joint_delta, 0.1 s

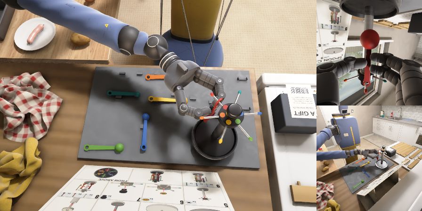R joints 81 41 -96 122 13 -31 -14, 806 124 1004, 66 75 -2, -75 66 -1, 5, tips 0 -17 159, 15 11 160, -15 12 160. Torso joints 529. Base. Camera 1040 48 1555, -37 -12 -92, -21 98 -5

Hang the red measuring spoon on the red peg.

R499500501500499500506502t500498500i500502500m500502500 B500500500
